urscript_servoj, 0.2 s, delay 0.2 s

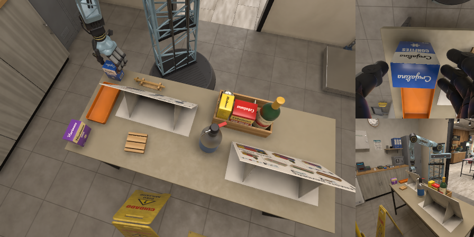R joints 54 67 -33 124 -71 -35 -42, 121 -493 104, 7 -7 -99, 72 70 0, 93, tips 0 -59 176, 30 63 178, 0 57 178, -30 56 178. Torso joints 735. Camera 937 -462 1003, -36 15 -92, 46 89 -4
servoj([0.9370, 1.1625, -0.5808, 2.1614, -1.2336, -0.6056, -0.7342])
rq_move(99)
set_thumb([0.000, -0.059, 0.176])
set_index([0.030, 0.063, 0.178])
set_middle([0.000, 0.057, 0.178])
set_ring([-0.030, 0.056, 0.178])
set_torso([0.735])

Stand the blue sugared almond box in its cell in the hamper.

rq_move(158)
set_thumb([0.000, -0.019, 0.169])
set_index([0.030, 0.062, 0.178])
set_middle([0.000, 0.035, 0.177])
set_ring([-0.030, 0.034, 0.177])
